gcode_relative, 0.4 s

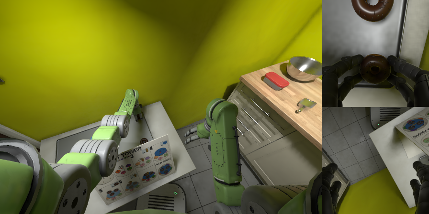R 348 -172 281, 0 0 -100, 0 100 0, 126, tips 18 -74 147, 18 74 147, -18 74 147, -18 -74 147. L 607 232 21, 0 0 -100, 88 47 0, 40, tips 18 28 147, 18 -29 146, -18 -29 147, -18 28 147. Base. Camera 106 6 878, 58 5 -81, 8 -100 0

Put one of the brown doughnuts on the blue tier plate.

T2 G91 G1 X-0.8 Y-0.5 Z9.3 A0.0 B0.0 C0.0 S23.9
T2 M100 (thumb) 0.0 -2.3 -0.7
T2 M100 (index) 0.0 1.3 0.0
T2 M100 (middle) 0.0 4.6 -0.7
T2 M100 (ring) 0.0 -4.3 -0.8
